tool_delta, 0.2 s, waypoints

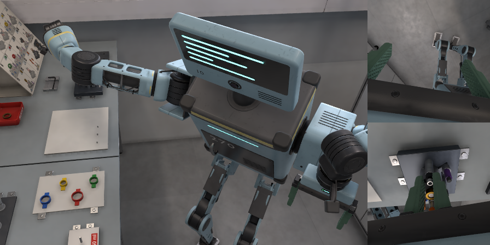R -451 863 1286, 21 98 4, -28 2 96, 14. L 339 707 484, 0 100 0, -85 0 53, 110. Base. Camera 951, 2 66 75, 100 -3 0

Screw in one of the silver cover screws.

R499498499500500449486 L500500500
